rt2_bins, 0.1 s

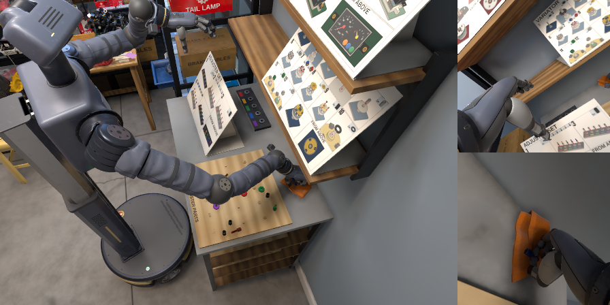R 654 -438 2, -8 -22 -97, 94 -35 0, 0, tips 17 37 106, 19 54 108, 7 44 65, -10 42 58, -22 41 53. L 511 47 491, 38 -16 -91, -85 34 -41, 96, tips 15 12 123, 21 -106 124, 4 -106 125, -13 -107 122, -28 -104 102. Base. Camera 74 -769 1082, 33 48 -81, 82 -57 -1

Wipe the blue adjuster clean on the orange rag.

0 122 130 128 128 128 128 255 128 128 128 128 128 128 128 128 128 128 128 128 128 128 128 128 128 128 128 128 128 0 128 128 128 128 128 128 128 128 128 128 128 128 128 128 128 128 128 128
